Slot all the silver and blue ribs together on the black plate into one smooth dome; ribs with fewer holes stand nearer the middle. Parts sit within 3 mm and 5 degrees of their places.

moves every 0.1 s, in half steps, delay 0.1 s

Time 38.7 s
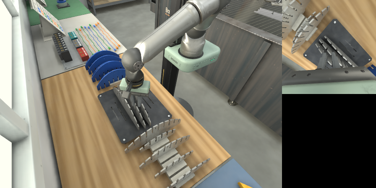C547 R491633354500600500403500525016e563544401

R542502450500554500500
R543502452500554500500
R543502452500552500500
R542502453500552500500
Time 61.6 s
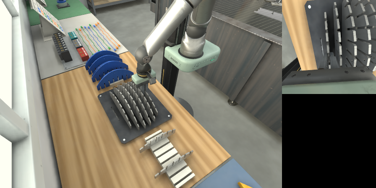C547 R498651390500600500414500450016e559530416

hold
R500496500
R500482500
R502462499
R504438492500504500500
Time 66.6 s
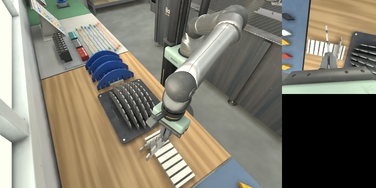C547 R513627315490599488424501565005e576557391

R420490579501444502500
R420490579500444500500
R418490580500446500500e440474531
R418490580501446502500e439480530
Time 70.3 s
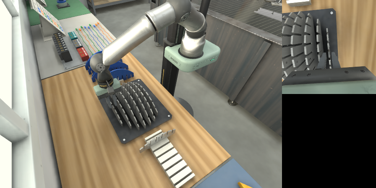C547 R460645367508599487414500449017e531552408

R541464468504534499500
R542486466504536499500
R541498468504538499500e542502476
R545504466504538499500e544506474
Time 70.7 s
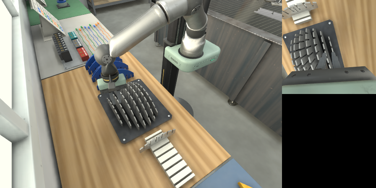C547 R468635361505599488404501471017e541546407

R551508461505542496500e545508473
R557510456506548498500
R561512452506552498500
R564512452506554498500
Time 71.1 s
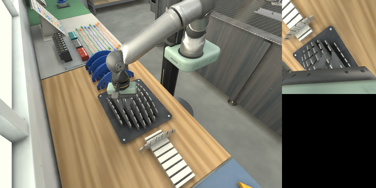C547 R479637352502600491400503504017e551548401

R563512454506556498500
R566514451504556499500
R566516451504554499500
R564514452506554498500
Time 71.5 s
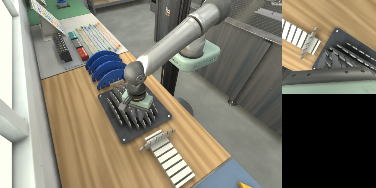C547 R494640342500600494411503546017e563552395

R563516454506554498500e545538473
R558516455506552498500
R549514462504542499500
R535508474503530500500
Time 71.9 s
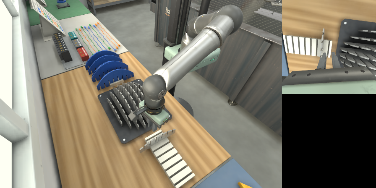C547 R508643331500600499437501578017e573560390

R520504486502518499500
R506502495
hold
hold
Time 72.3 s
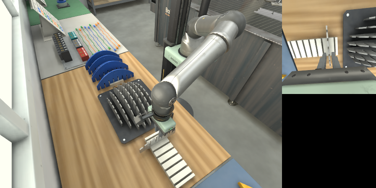C547 R513644327500600500450500586017e576562388

hold
R500512500
R502524499
R499542498
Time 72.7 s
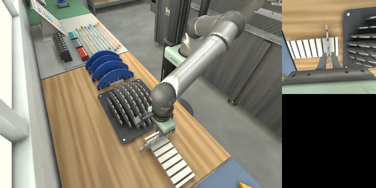C547 R513646327500600500449500586017e576563388

R499554498
R500546500
R500530500
R500516500
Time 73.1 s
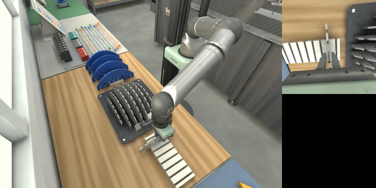C547 R513656327500600500449500586017e575567386

R500506500500500500484
hold
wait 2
R500498500
R500486500
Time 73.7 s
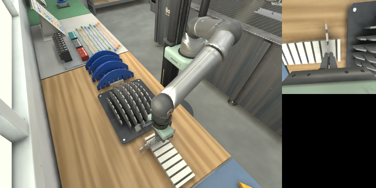C547 R513657327500600500449500586005e575568386

R500468500
R500440500e508478509
R498416501500498500500
R500400510500492500500
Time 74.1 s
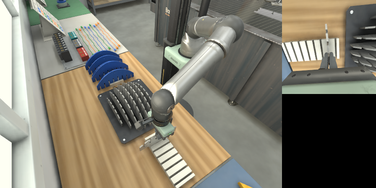C547 R513650327500600500449500586005e575565387

R498398525500484500500
R495424548500470500500
R492456566500456500500e514442535
R491476574500448500500
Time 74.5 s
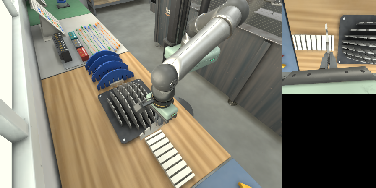C547 R512630333500600500438500578005e577552394

R492486579501446502500
R491490580503446500500
R491490580503446500500
R491490580500446500500
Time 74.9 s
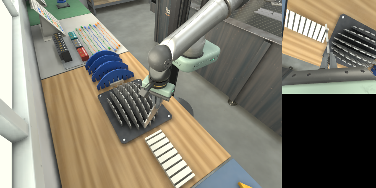C547 R510626351500600500412500547005e578539403

R491490580500446500500
R490490579500448500500
R491490577500448500500e491460552
R491490580501446502500
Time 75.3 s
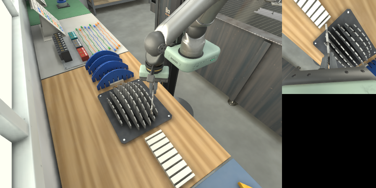C547 R508624368500600500400500507005e575528416

R492492579501446502500
R493500576502448499500
R493518570502452499500
R494554549500466500500
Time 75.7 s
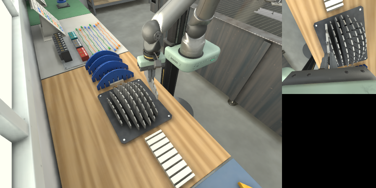C547 R506623386500600500406500466005e572520428

R496586529500480500500
R497606513
R498604504500498500500e470542442
R500578500
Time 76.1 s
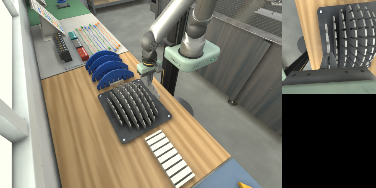C547 R505641394500600500414501449005e566523424

R501550502
R500522503
hold
hold
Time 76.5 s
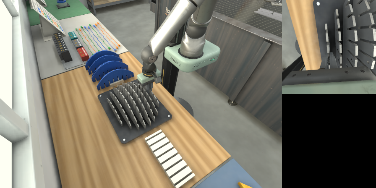C547 R505653394500600500414500449005e562528417

R500506497
R501514494
R500518497
R500516500
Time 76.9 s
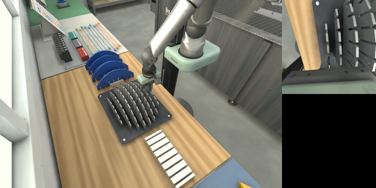C547 R505655393500600500414500449005e561529416

R500510500
hold
hold
R500500500
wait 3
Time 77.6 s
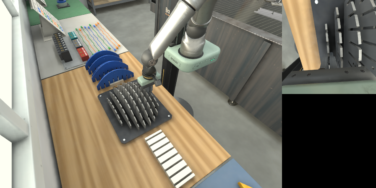C547 R505657393500600500414500449005e560530415

R500500500500500500511
hold
hold
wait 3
R500494500
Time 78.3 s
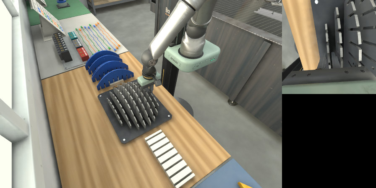C547 R505657393500600500414500449016e560530415

R500476500
R500450500
R500418500
R492406512500506500500
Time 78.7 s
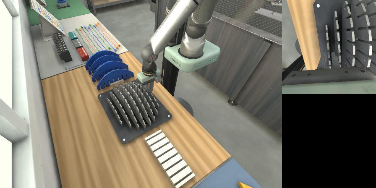C547 R505649393500600500414500449016e562527418

R469424538500520500500
R447450564500532500500e494484528
R429476584500542500500
R423494595500550500500
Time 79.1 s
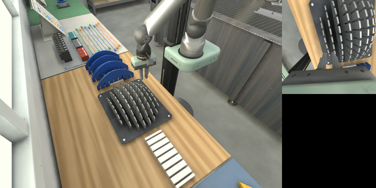C547 R496634404500600499406500466016e565520428

R418502601502552499500
R418500601502550499500
R418500601501550502500e441524491
R418500599501550502500e436528491
